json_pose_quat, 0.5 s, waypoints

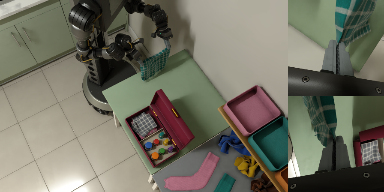R 340 -133 242, 57 3 -82, 76 -40 51, 3. L 435 56 242, 50 -25 -83, -74 38 -56, 3. Base. Camera 714 -936 1753, -16 37 -91, 89 46 3
{"right": {"position": [0.340, -0.133, 0.242], "rotation": [0.152, 0.795, 0.527, 0.257], "gripper": 0.003}, "left": {"position": [0.435, 0.056, 0.242], "rotation": [0.155, -0.499, 0.815, -0.249], "gripper": 0.003}, "base": [0.000, 0.000, 0.000]}

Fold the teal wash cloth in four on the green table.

{"right": {"position": [0.333, -0.131, 0.248], "rotation": [0.157, 0.798, 0.518, 0.264], "gripper": 0.006}, "left": {"position": [0.434, 0.055, 0.249], "rotation": [0.162, -0.485, 0.821, -0.254], "gripper": 0.002}}
